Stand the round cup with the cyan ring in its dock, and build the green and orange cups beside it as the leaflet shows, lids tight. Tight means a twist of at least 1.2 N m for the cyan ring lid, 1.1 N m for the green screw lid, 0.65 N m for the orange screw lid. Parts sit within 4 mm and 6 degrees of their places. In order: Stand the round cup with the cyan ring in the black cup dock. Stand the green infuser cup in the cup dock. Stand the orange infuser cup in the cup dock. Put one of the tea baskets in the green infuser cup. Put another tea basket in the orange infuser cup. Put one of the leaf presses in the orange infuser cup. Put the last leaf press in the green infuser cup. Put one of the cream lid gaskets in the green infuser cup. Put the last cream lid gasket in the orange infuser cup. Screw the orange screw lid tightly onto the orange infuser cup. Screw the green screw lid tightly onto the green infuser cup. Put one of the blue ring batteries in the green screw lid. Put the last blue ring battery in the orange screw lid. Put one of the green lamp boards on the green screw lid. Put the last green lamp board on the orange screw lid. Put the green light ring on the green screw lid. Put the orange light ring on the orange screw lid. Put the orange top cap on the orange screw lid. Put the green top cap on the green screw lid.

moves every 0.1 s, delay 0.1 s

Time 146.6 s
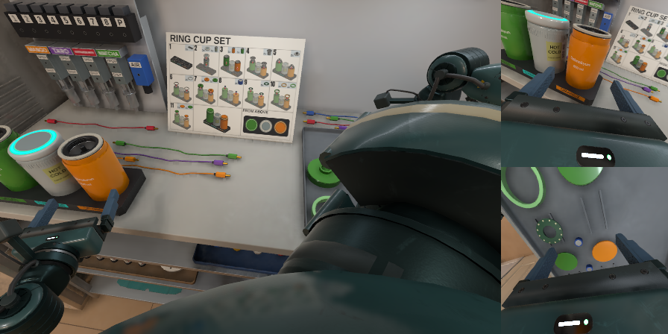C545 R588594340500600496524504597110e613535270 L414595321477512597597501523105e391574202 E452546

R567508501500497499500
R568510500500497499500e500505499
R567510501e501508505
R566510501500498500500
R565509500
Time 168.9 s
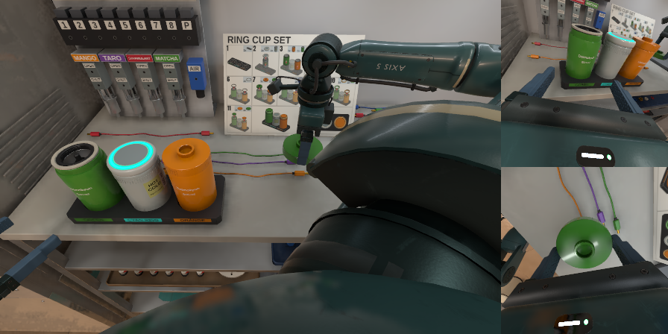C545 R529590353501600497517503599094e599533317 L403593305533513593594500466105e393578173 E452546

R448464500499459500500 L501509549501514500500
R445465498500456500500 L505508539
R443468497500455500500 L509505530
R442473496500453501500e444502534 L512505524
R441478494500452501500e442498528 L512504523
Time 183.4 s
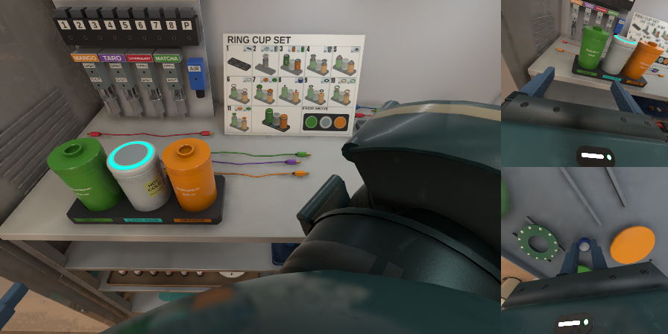C545 R646614347500600497546503589022e612549282 L404588277499516599600501500105e393556150 E452546

R500482500
R500480500
R500483500
R500490500
hold
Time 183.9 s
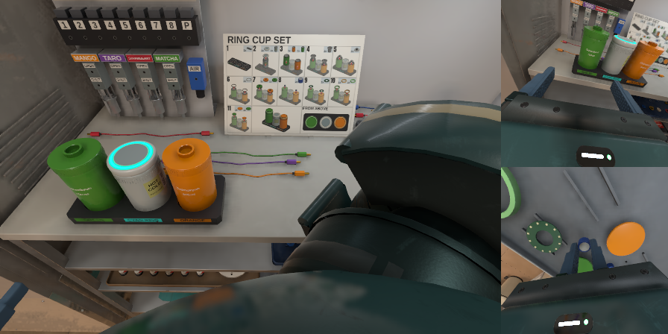C545 R646607347500600497546503589022e613545282 L404589277499516599600501501105e393556150 E452546

hold
hold
R486497500
R470493499
R454489496
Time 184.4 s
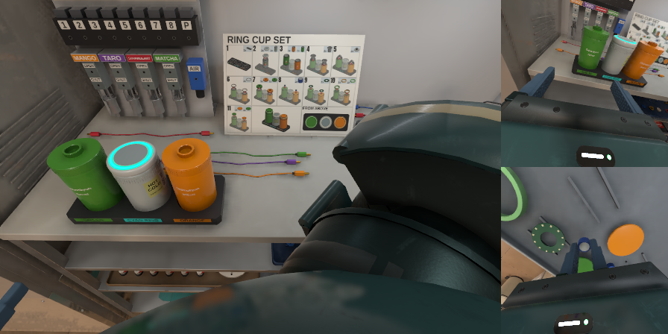C545 R643605347500600497546503589022e613544280 L404588277499516599600501500105e393556150 E452546

R444487494e501496477
R438486494
R437485496
R436484495499500501500
R435482495e501494500
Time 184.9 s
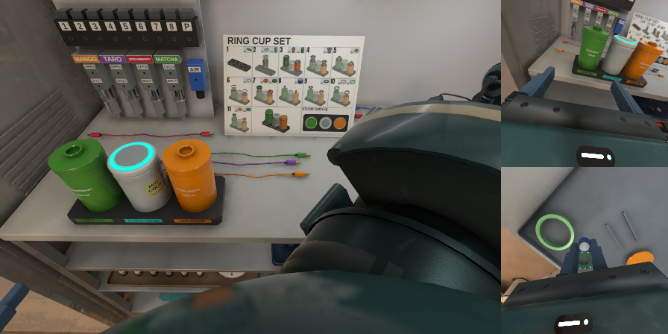C545 R613599345501600497546502589022e613541270 L404589277499516599600501501105e393556150 E452546

R435481496e500498506
R436482498e501499512
R437483497e501497519
R436484496e498496525
R436483496e498497531
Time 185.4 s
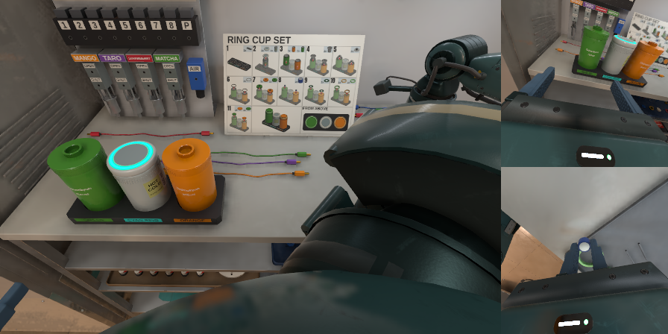C545 R580589343500600497546503589022e613538274 L404589277499516599600501501105e393556150 E452546

R437482497e494497540
R437483498e491498547
R436484498e486497553
R435483497e480497558
R435483496e473500562
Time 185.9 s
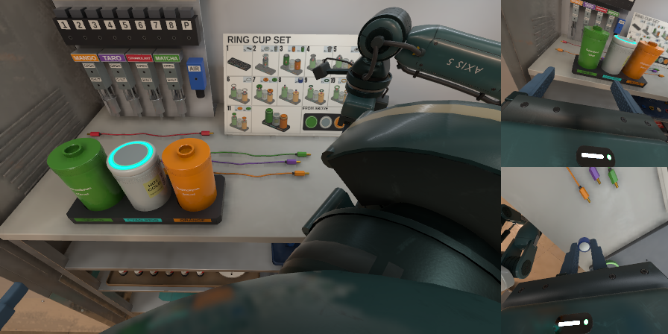C545 R547580342500600497546503589022e610536296 L404588277499516599600501501105e393555150 E452546

R435483496e463501564
R435484496
R435486496
R435487495
R435488495
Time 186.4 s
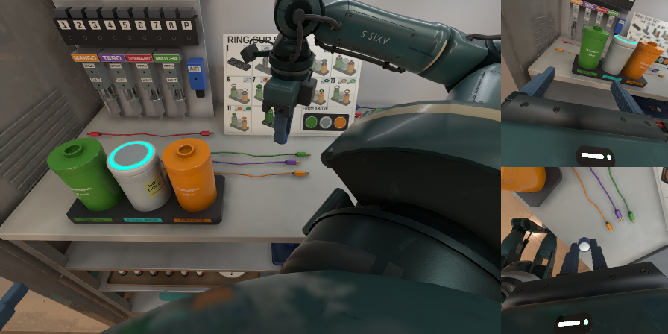C545 R512571340500600496546503589022e589536329 L404589277499516599600501501105e393556150 E452546

R435489494
R435492495e432496529
R435493496
R435494496e434488514
R435495496e438488508
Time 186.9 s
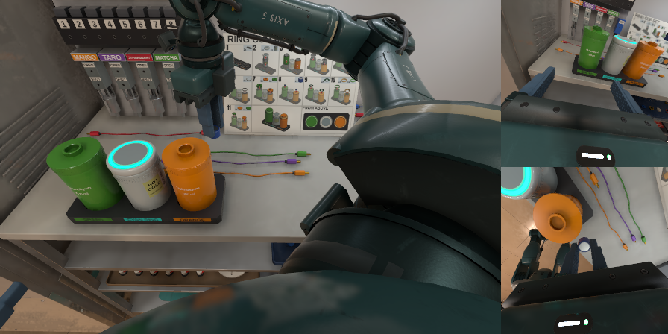C545 R478566337500600496546503589022e554535348 L404588277499516599600501501105e393555150 E452546

R435495497e439481501
R435496498e442482496
R435497499
R435500499
R435504497
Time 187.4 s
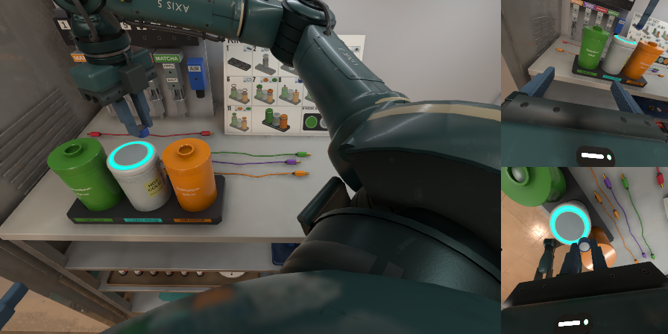C545 R445564336501600496546503589022e521528348 L404589277499516599600501501105e393556150 E452546

R436507495
R444509495
R454509496
R467507499
R477505500
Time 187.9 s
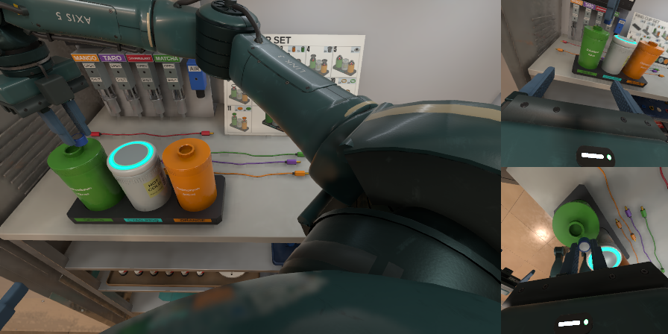C545 R414568333500600496546503589022e490527334 L404589277499516599600501501105e393556150 E452546

R489503501
hold
R500500501
hold
hold
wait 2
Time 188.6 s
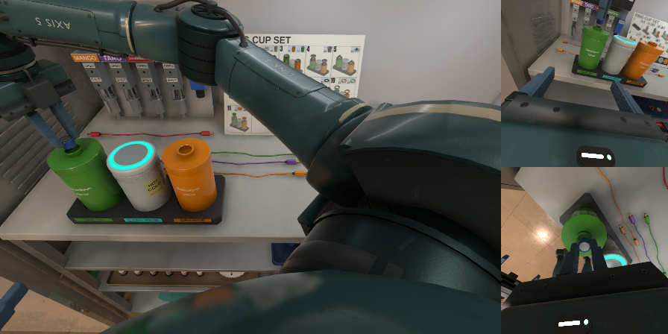C545 R411569333500600497546503589022e487528332 L404588277499516599600501500105e393556150 E452546

R500506500
R500512500
R500514500
R500511500
R501507500
hold
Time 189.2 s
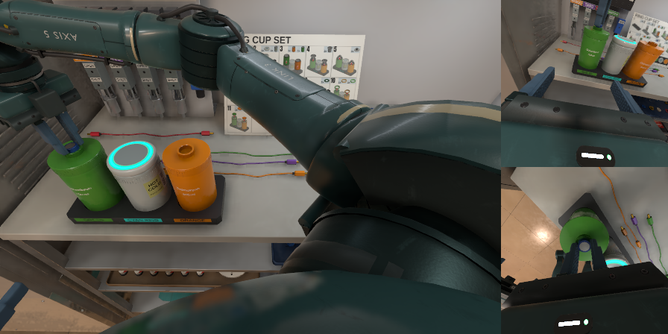C545 R411573333500600497546503589022e488530333 L404589277499516599600501500105e393556150 E452546

hold
R500504500500500499515
R500504500500500499510
hold
hold
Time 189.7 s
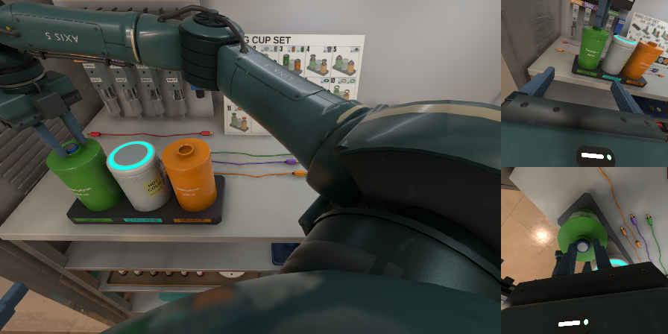C545 R411574334500600497546503589032e487530333 L404588277499516599600501500105e393556150 E452546

R499501499
R500492499
R500483499
R500478499
R500481499
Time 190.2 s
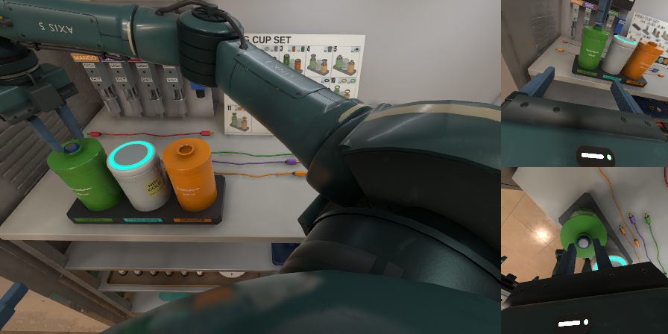C545 R412569333500600497546503589032e487528333 L404588277499516599600501500105e393556150 E452546

R500490500
hold
hold
B499499500
B495495496
B487488491
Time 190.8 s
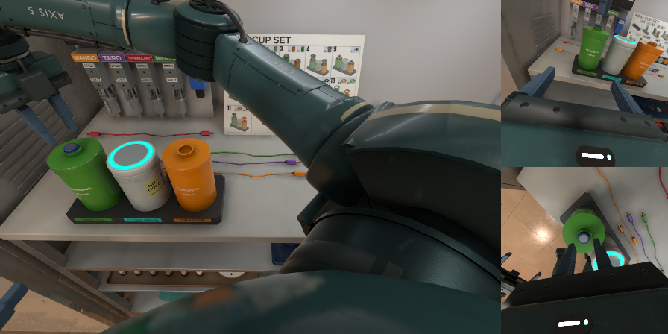C545 R412566333500600497546503589032e487526332 L404589277499516599600501500105e393556150 E452546

B478479484
B471473480
B468471478
B470472479
B474476482
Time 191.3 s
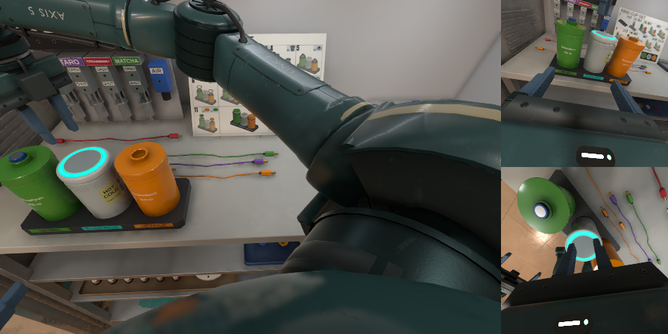C545 R412566333500600497546503589032e483526332 L404588277499516599600501500105e391556149 E452546

B482483487
B491492494
hold
hold
hold
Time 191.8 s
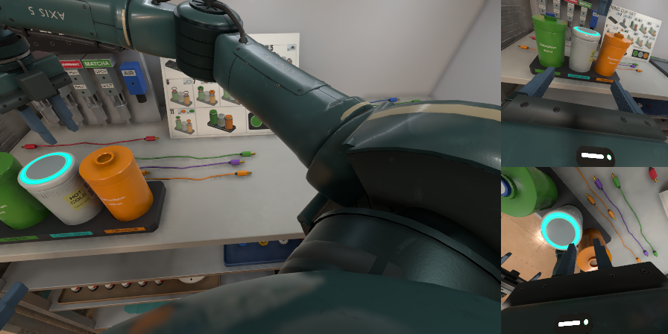C545 R412566333500600497546503589032e487526332 L404589277499516599600501501105e393556150 E452546

hold
hold
hold
R514501502500500500509
R530501504
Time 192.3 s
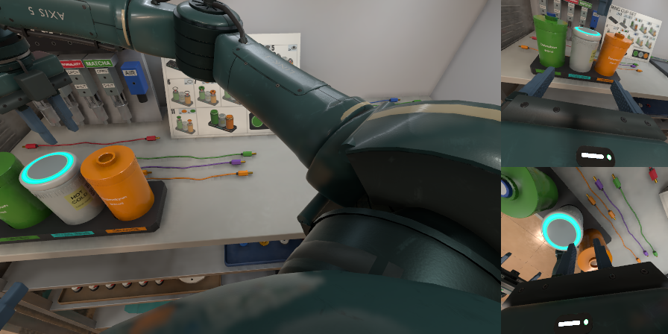C545 R412566333500600497545503589033e487526332 L404589277499516599600501500105e393556150 E452546

R547502508
R557503509
R564506509499499500500
R565508508
R566510507
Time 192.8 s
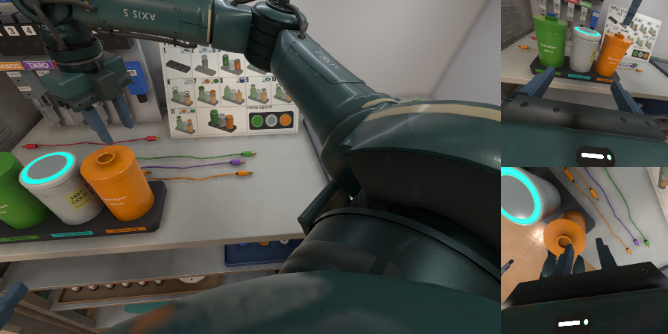C545 R439568337499600497545503589041e511529346 L404588277499516599600501500105e393556150 E452546

R566511507500499499500
R567511508
R568512509
R567512509499499499500
R566511508
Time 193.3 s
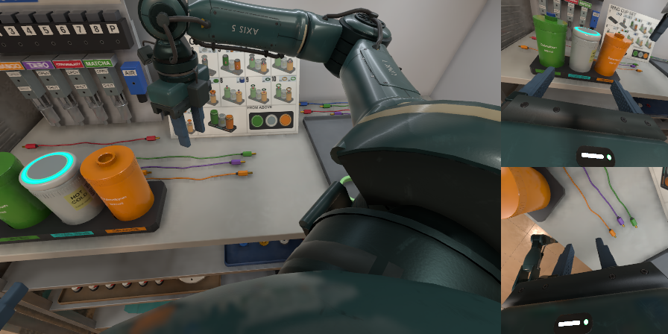C545 R474574341499600497544503590041e545534350 L404588277499516599600501500105e393556150 E452546

R565512507
R565513507500499500500
R564513508
R563513509500499499500
R563513509
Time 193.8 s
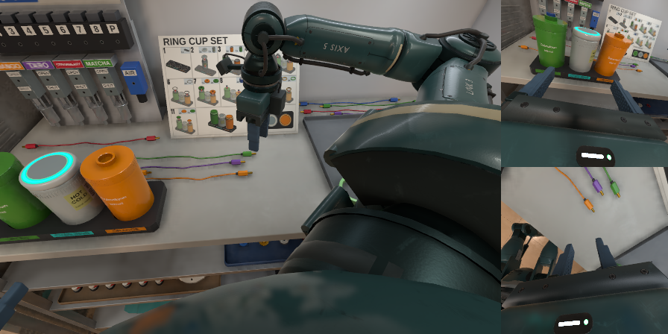C545 R507580345499600497542503591041e580537337 L404588277499516599600501500105e393556150 E452546

R564513509499499499500e548501452
R565513508e542502449
R565514508500499500500e536502447
R564514508e530501448
R564514508500499500500e522501452
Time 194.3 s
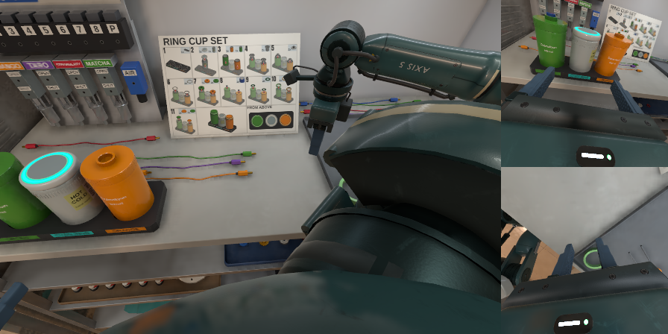C545 R544588349500600496541504591041e606538305 L404588277499516599600501500105e393556150 E452546

R565514508e517501457
R565514508500499499500e513500461
R565513509e509500468
R565512510500498499500e504502475
R565512510e503502482
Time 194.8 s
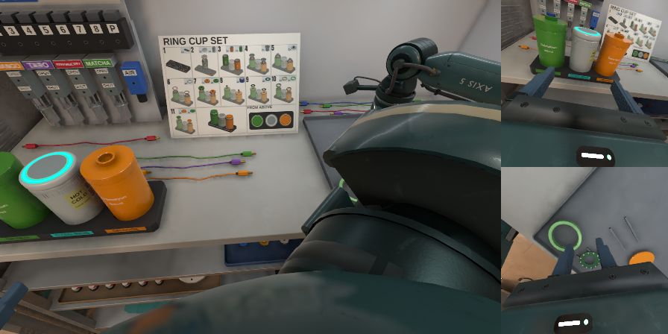C545 R575594353500600496539504592041e612538289 L404588277499516599600501500105e393556150 E452546

R565512510e502502488
R563513510e501502493
R561514510501499500500e500503500
R562514510e499505506
R561513510e498506512
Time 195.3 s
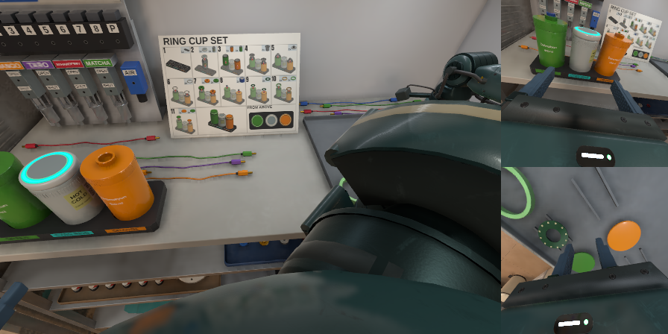C545 R609601358499600496538504593041e613539283 L404588277499516599600501500105e393556150 E452546

R554511509e497505515
R545508508500499499500e496505516
R532506506
R521505504
R510502502
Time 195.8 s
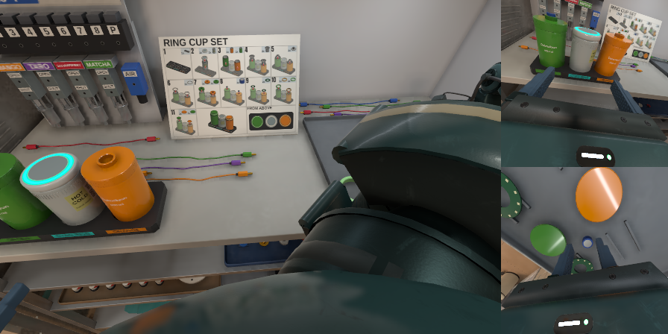C545 R633607360500600496537504593041e611543290 L404589277499516599600501501105e393556150 E452546

hold
hold
hold
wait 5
R499500501
hold
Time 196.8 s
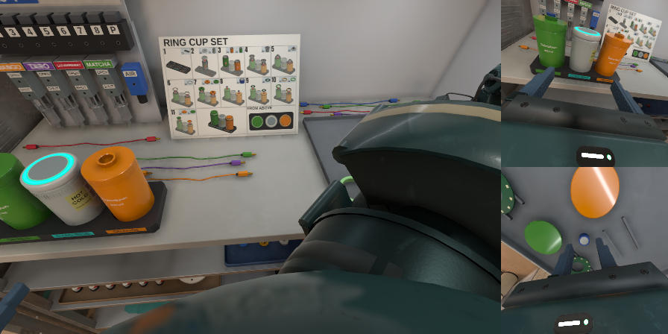C545 R634607361500600496537503593041e611543291 L404589277499516599600501500105e393556150 E452546

hold
hold
R501510499
R502519498
R502521498
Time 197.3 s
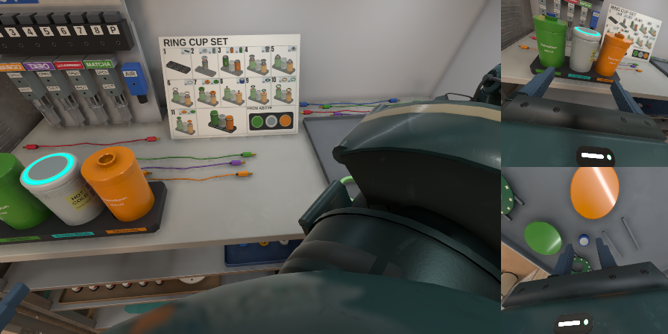C545 R634608361500600496537504593041e611544292 L404589277499516599600501500105e393556150 E452546

R501516499
R500509500
hold
hold
R500499500500500500472
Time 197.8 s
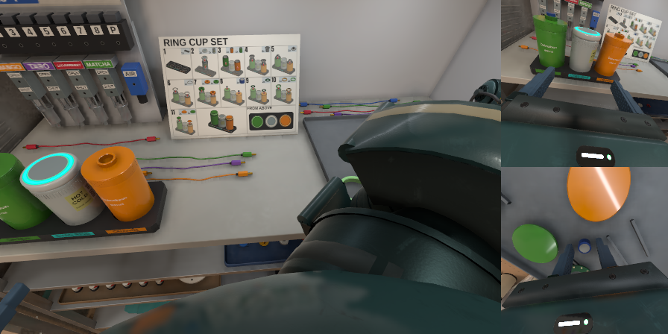C545 R635616360500600496537504593041e610546292 L404589277499516599600501500105e393556150 E452546

hold
hold
hold
hold
hold
